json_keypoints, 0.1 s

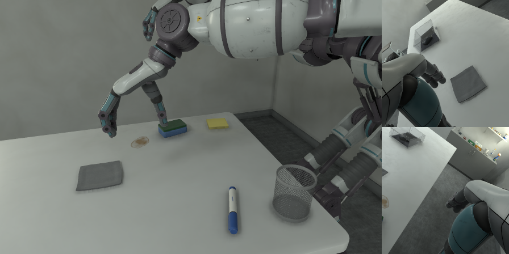R 769 -183 1208, 1 0 -100, 100 0 1, 119, tips 21 -13 152, 30 130 154, 6 130 155. L 917 263 1047, 0 0 -100, -100 -4 0, 109, tips 22 7 153, 30 -122 155, 6 -123 154. Camera 903 860 1317, -18 -88 -44, -97 22 -4
{"right": {"points": [768.2, -182.6, 1327.8, 699.5, -182.6, 1207.4, 838.5, -182.6, 1208.3], "thumb": [21.3, -13.5, 151.9], "index": [30.0, 129.6, 153.6], "middle": [5.7, 130.2, 154.5]}, "left": {"points": [916.9, 263.3, 1167.1, 853.0, 260.8, 1046.8, 981.8, 266.1, 1047.3], "thumb": [21.6, 7.0, 153.3], "index": [29.8, -121.7, 155.0], "middle": [5.8, -123.0, 154.4]}}

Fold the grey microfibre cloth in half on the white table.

{"right": {"points": [769.3, -182.7, 1327.2, 700.4, -182.6, 1206.8, 839.4, -182.6, 1207.5]}, "left": {"points": [963.5, 252.0, 1143.0, 909.7, 249.5, 1022.2, 1021.0, 255.2, 1023.9], "thumb": [21.6, -3.0, 153.3], "index": [29.8, -112.7, 155.0], "middle": [5.8, -113.0, 154.4]}}
